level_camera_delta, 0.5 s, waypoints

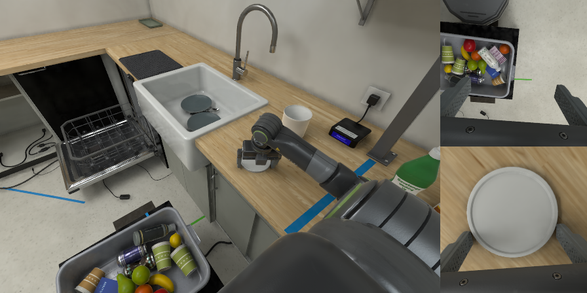R 128 560 485, 0 97 22, 100 0 -2, 110. L -410 316 -69, 0 100 0, -80 0 -60, 110. Camera 575, 0 70 72, 100 0 0

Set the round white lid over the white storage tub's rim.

R500500504500500500499 L500500500500500500500
